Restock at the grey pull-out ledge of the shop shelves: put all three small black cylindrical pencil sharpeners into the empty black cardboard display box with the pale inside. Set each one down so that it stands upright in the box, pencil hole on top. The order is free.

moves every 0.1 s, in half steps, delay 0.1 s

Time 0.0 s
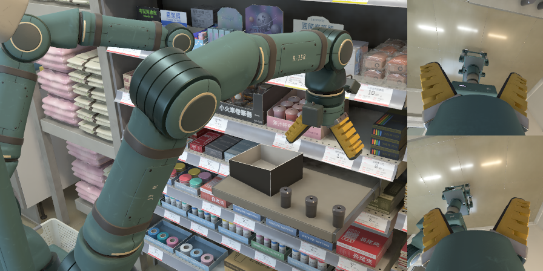C526 R552611452500600500577500436087e489557396 L482622529500600500577500436087e404560499

hold
R505512514501500498500 L486500502
R514534532505500496500 L465500504
R523558556510500493500 L444500506
R530572571514500488462 L435500507
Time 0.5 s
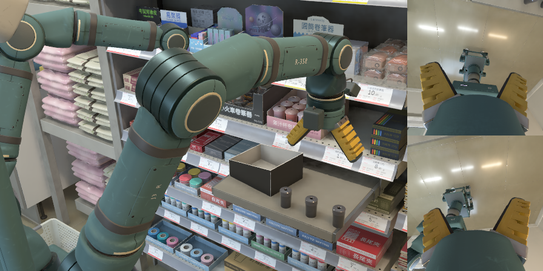C526 R554615457502600502577500436087e491557398 L477622530500600500577500436087e401559498

R533582581516500485500 L436500506
R533584584520500483500 L448500504
R535586588523500482500 L464500501
R536586586524500480500 L484500501
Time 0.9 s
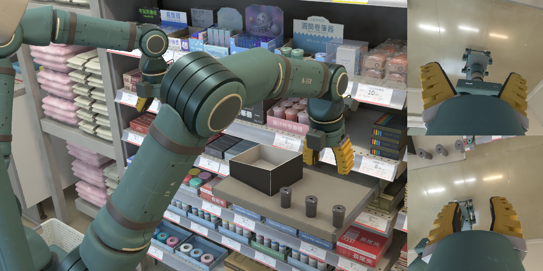C526 R560632473512598514577500436051e498561405 L465622531500600500577500436087e391556496

R534586582523502479500
R534590582523502479500
R533590581523500482500
R535592578522500484500
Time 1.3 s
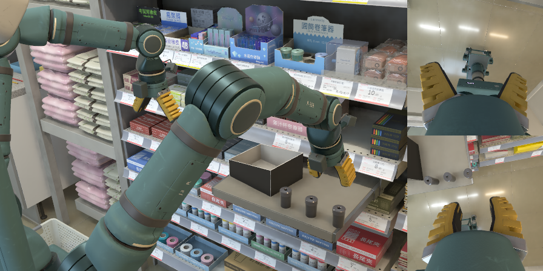C526 R567650490525593528576500435050e506568416 L464622531500600500577500436087e389555496

R532586565518500486500
R527582554514500488500
R521566540509500491500
R516554526
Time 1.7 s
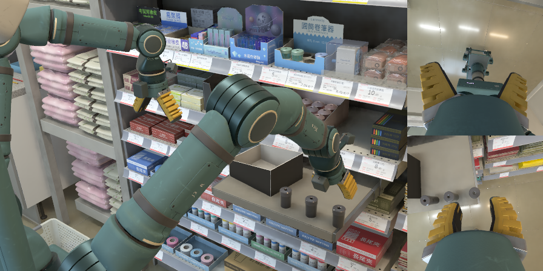C526 R573667503532587538576500435050e513578427 L464622531500600500577500436087e389556496

R508532513
R504514505
hold
hold
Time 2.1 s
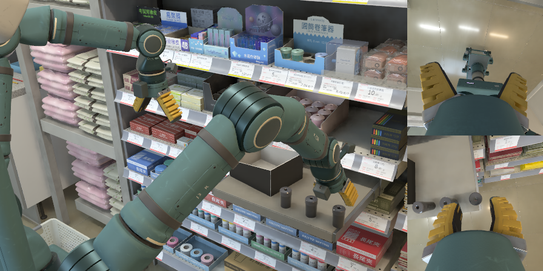C526 R575673506533586539576500435050e515583432 L464622531500600500577500436087e389556496

R500504500
R505526506
R511552513
R515566516
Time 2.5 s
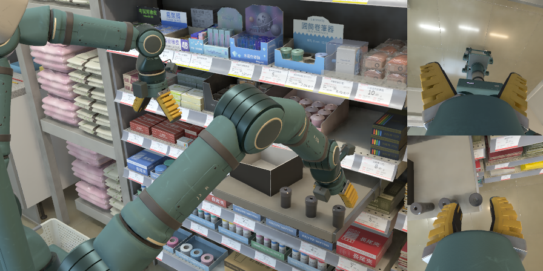C526 R575676506533586539576500435050e516584433 L464622531500600500577500436087e389556496

R515562516
R512548511
R507538508501500498474
R505522506
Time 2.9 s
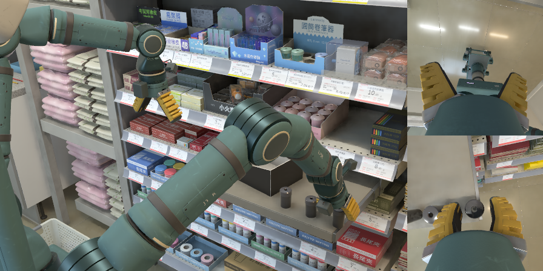C526 R578688509533586539576500435050e520593439 L464622531500600500577500436087e389556496

R502510504
R502504501
hold
R500502500
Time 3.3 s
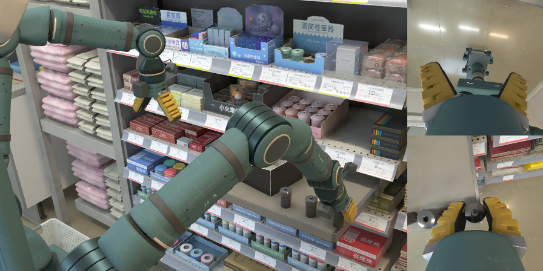C526 R579690510534585540576500435030e520595440 L464622531500600500577500436087e389556496

hold
R500502500500500500495
hold
hold
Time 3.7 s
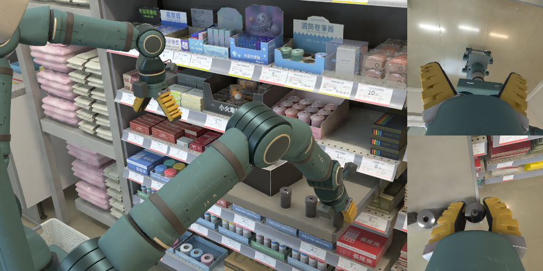C526 R579690510534585540576500435030e520595440 L464622531500600500577500436087e389556496

R500478500
R499450502
R497416508500502500500
R491402516499504502500
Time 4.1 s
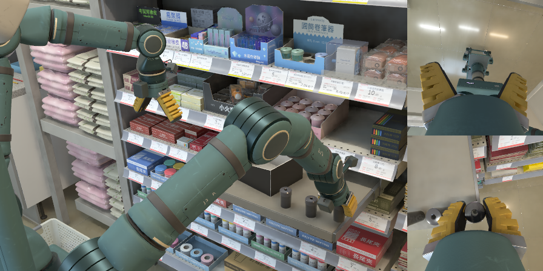C526 R579683510534585540576500435029e519592439 L464622531500600500577500436087e389556496

R481400536499506502500
R469414559500506500500
R459444584500508500500
R451474598500508500500
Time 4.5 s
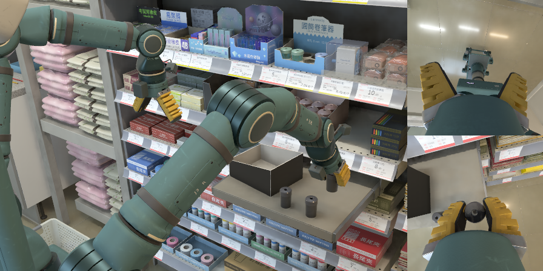C526 R574664519535586538574500432029e513584439 L464622531500600500577500436087e389556496

R447494607498508499500
R444498610498508499500e462534579
R444500608500508500500
R444500608501508498500
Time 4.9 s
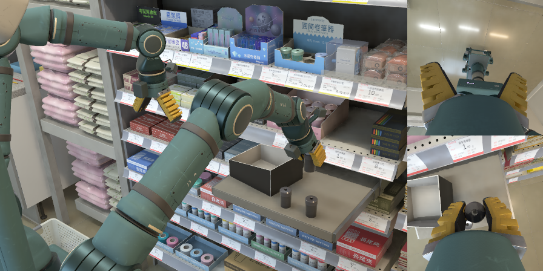C526 R564663538537586535570500429029e505588454 L464622531500600500577500436087e389555496

R443502609501508498500
R444506608501506498500
R453514592500506500500
R461522578
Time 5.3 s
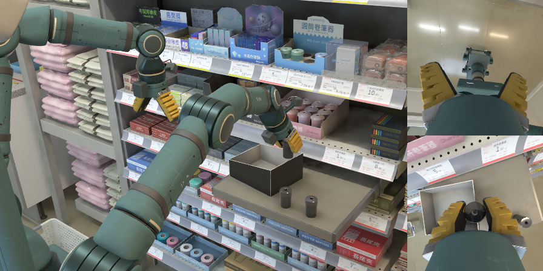C526 R552663562539586534566500425029e497601470 L464622531500600500577500436087e389555496

R476528554
R480528537503500500500
R491516519
hold
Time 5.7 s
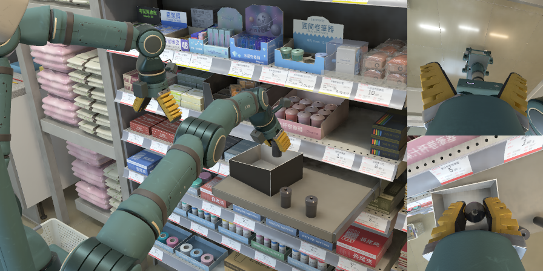C526 R546669573539586533565500424029e492617480 L464622531500600500577500436087e389555496

hold
hold
R500530500
R500556500
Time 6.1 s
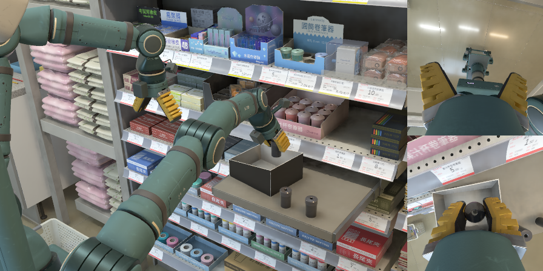C526 R546669573539586534565500424029e492618480 L464622531500600500577500436087e389555496

R500572500
R502564501
R500556500
R500546500
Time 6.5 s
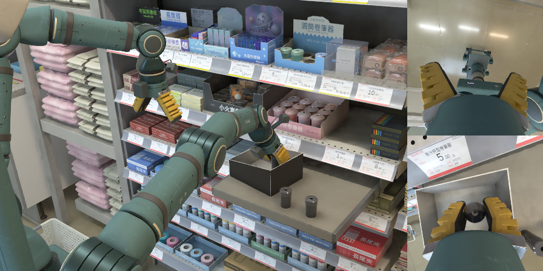C526 R546683573539586533565500424029e492624481 L464622531500600500577500436087e389555496

R500534500
R501526498
hold
R500506500
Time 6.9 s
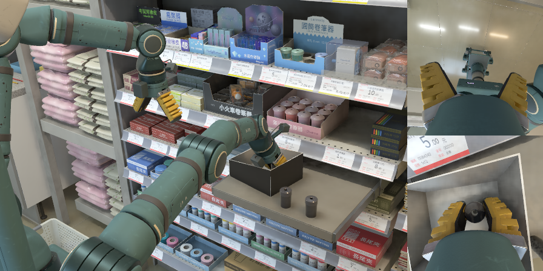C526 R546689573539586534565500424030e492628482 L464622531500600500577500436087e389555496

hold
hold
R500502500500500500515
R500502500500500500513
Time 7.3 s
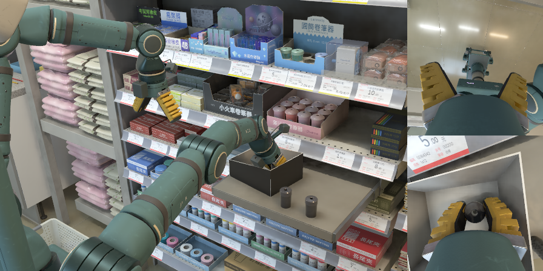C526 R546689573539586534565500424030e492629482 L464622531500600500577500436087e389555496

hold
hold
hold
hold
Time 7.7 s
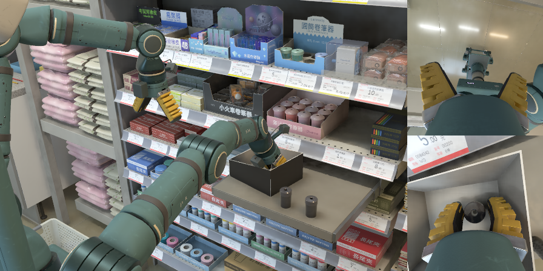C526 R546690573539586534565500424042e492628482 L464622531500600500577500436087e389555496

R500494500
R500474500
R499446502
R499414502499500502500
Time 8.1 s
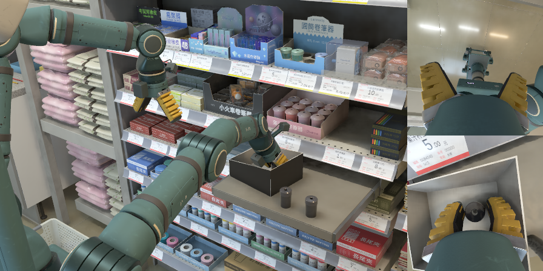C526 R546686573539586534565500424042e492627482 L464622531500600500577500436087e389555496

R501396496498500503500
R505400479496498505500
R511422458492498507500
R521448426490496510500
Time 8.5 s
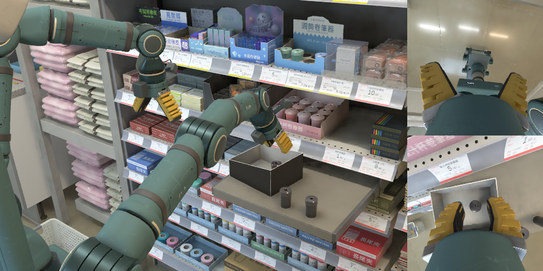C526 R547669571538587533565500424042e493617479 L464622531500600500577500436087e389555496

R530470398488496513507
R536486380487496515500
R535498377487496515500
R535508377487494515500
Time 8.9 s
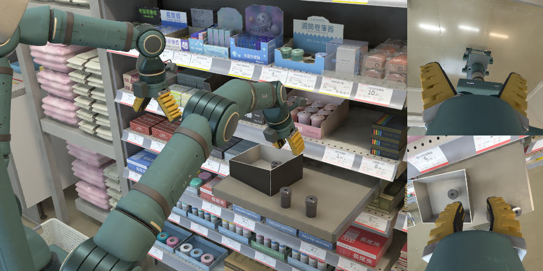C526 R553661550528592526567500426042e499598467 L464622531500600500577500436087e389555496

R533516383487494515500
R530532398489496512500
R523544418491498509500
R516548445494498505500
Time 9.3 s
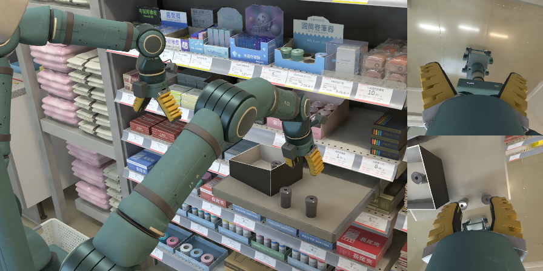C526 R559665527520596520570500429051e507588452 L464622531500600500577500436087e389555496

R509538467e519508484
R505522484499500502500
R502508494
R500500500
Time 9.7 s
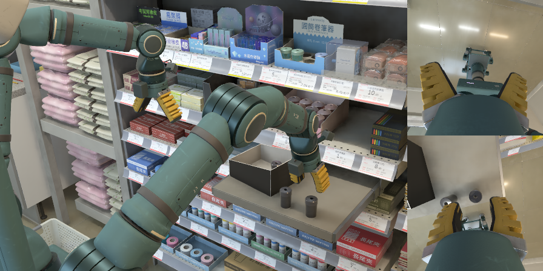C526 R561672521518597518570500429051e510589448 L464622531500600500577500436087e389556496

hold
R500504500
R503528502
R505556506
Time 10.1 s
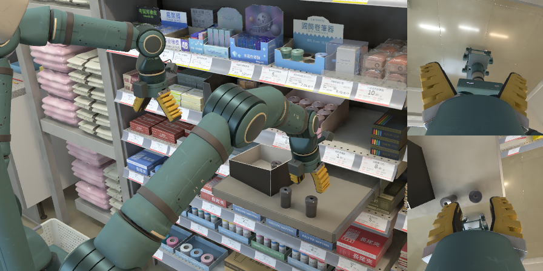C526 R561672521518597518570500429051e510589448 L464622531500600500577500436087e389556496

R509570509
R509564509
R506552505
R503540502500500500474
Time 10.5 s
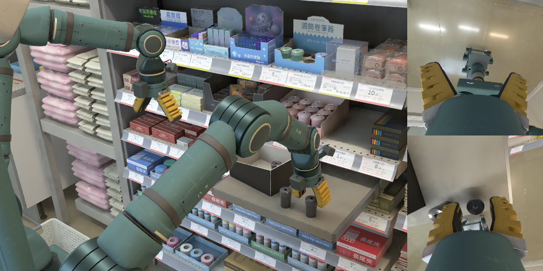C526 R562686522517597517570500429051e513596452 L464622531500600500577500436087e389556496

R503524502
R502512501
R500504500
hold
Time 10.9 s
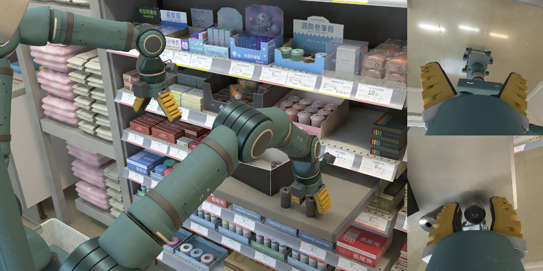C526 R563690523517597518570500429046e514600454 L464622531500600500577500436087e389556496

hold
hold
hold
R499500502500500500497
hold
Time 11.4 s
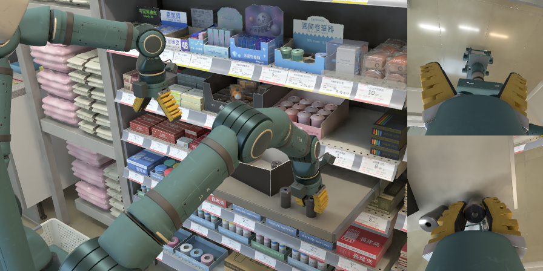C526 R563690523517597518570500429027e514600454 L464622531500600500577500436087e389556496

hold
hold
R500474500
R500444500
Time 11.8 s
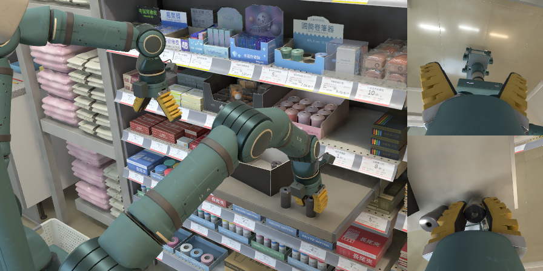C526 R563690523517597518570500429027e514600454 L464622531500600500577500436087e389556496

R497410508
R487396518
R473400540500502500500
R460420565
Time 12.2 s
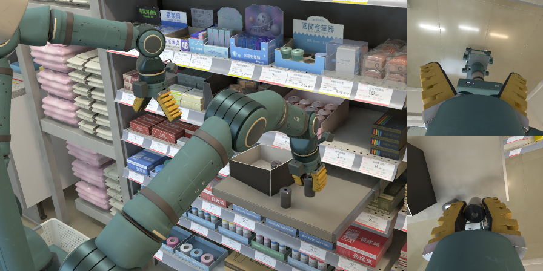C526 R561672525518597518570500429027e511593451 L464622531500600500577500436087e389556496

R446450587499502502500
R436478602497502500500
R432498604498504499500
R431504605
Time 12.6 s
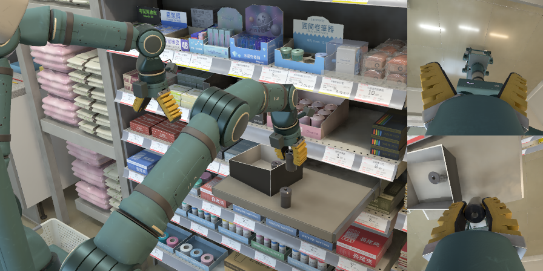C526 R550663543517597516569500428027e504594461 L464622531500600500577500436087e389556496

R439514594
R450522580
R463530557
R477528538502502501500
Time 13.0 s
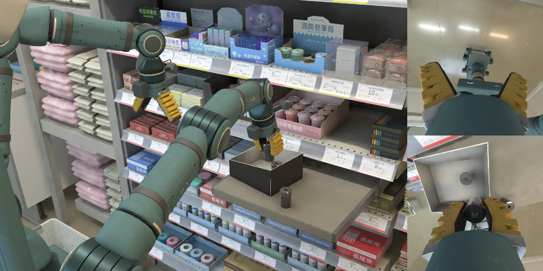C526 R538666561518597516568500427027e495610475 L464622531500600500577500436087e389556496

R490518517
hold
R502500501501500498500
hold
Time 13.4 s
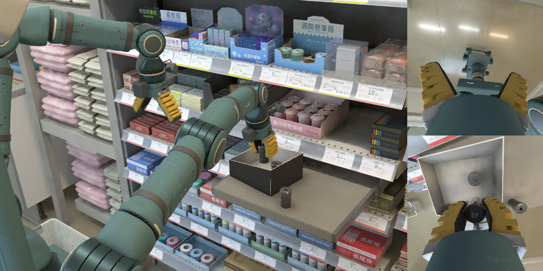C526 R536669565518597516568500426027e492618480 L464622531500600500577500436087e389556496

R500504500
R500526500
R502552501
R500568503
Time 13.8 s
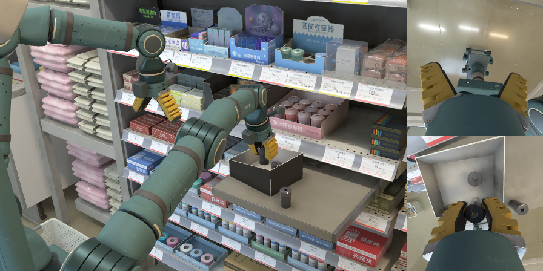C526 R536671565518597517568500426027e492618480 L464622531500600500577500436087e389556496

R502566501
R500556500
R500546500
R500536500
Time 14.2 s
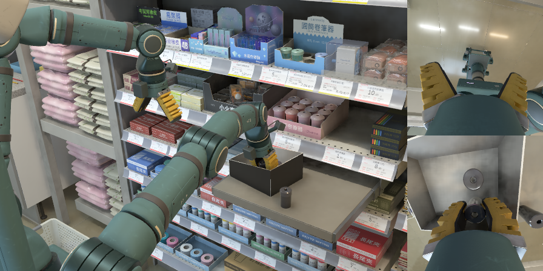C526 R536685565518597517568500426027e493624481 L464622531500600500577500436087e389556496

R502524501
R500514500
hold
hold
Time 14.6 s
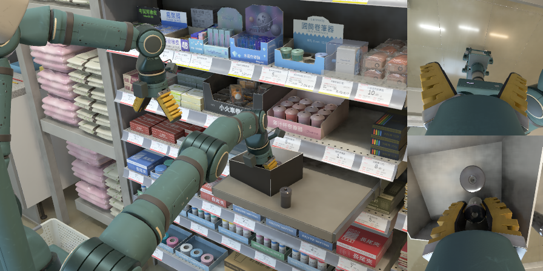C526 R536690565518597517568500426027e493627481 L464622531500600500577500436087e389556496

R500500500500500500514
hold
hold
hold
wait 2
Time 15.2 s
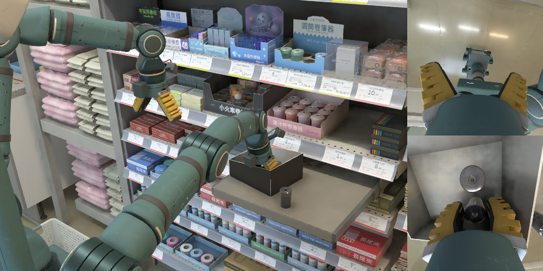C526 R536690565518597517568500426042e493627481 L464622531500600500577500436087e389556496

R500496500
R500476500
R500450500
R500420500500498500500
R500402497501494498500
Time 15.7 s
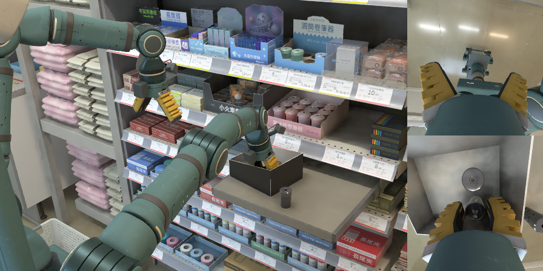C526 R536685565518597517568500426042e493624481 L464622531500600500577500436087e389556496

R506398482504486495500
R510414463508478493500
R518440441510474493500
R521464426511472491500
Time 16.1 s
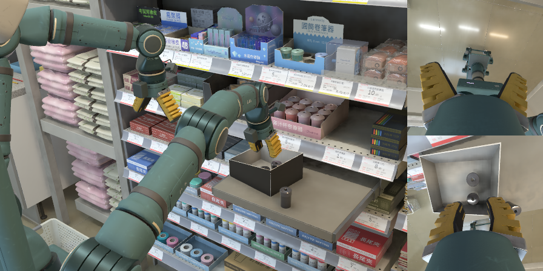C526 R537668563519596520572500431042e494607475 L464622531500600500577500436087e389556496

R525490414511468491507e541410403
R528508404514464491500
R527528406515466493500
R521542416511472495500
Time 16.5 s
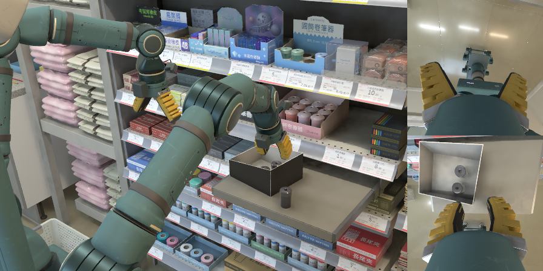C526 R541661547520593532585500448044e502587456 L464622531500600500577500436087e389556496

R515548442507480498500
R510544465504488498500
R507532480
R501516491
